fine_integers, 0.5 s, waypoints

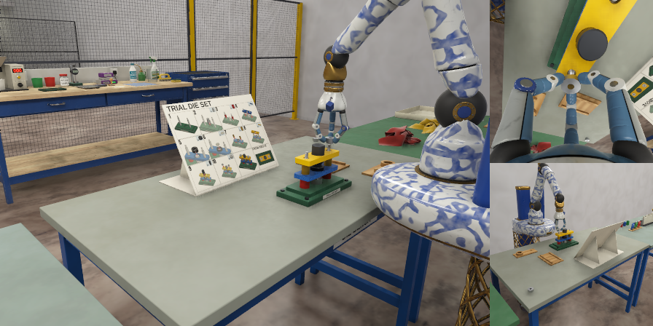R 415 4 165, 0 0 -100, 100 -6 0, 25, tips 0 -21 145, 18 10 145, -18 10 145. Base. Camera -200 1027 442, 66 -69 -30, -72 -70 1
41477,427,16484,-22879,-21509,28,2525,0,-2071,14538,1807,969,14530,-1784,1044,14512,0,0,0

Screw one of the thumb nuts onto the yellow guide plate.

41564,477,14677,-22866,-21519,29,1034,0,-1063,14076,569,227,13862,-593,338,13918,3,-1,0
